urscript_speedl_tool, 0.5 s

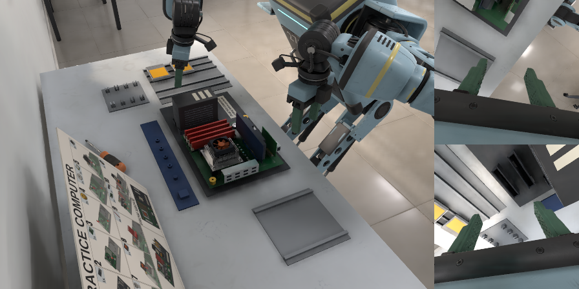R -128 595 1004, -17 98 11, -5 10 -99, 82. L 203 551 701, 0 100 0, 72 0 69, 60. Base. Camera 732, -1 66 75, 100 2 0

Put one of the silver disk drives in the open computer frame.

speedl(in_tool([-0.044, -0.084, 0.060, 0.17, -0.16, 0.51]), a=5) # right
rq_move(65) # right
speedl(in_tool([0.000, 0.000, 0.000, 0.00, 0.00, 0.00]), a=5) # left
rq_move(117) # left
set_base([0.000, 0.000, 0.000])
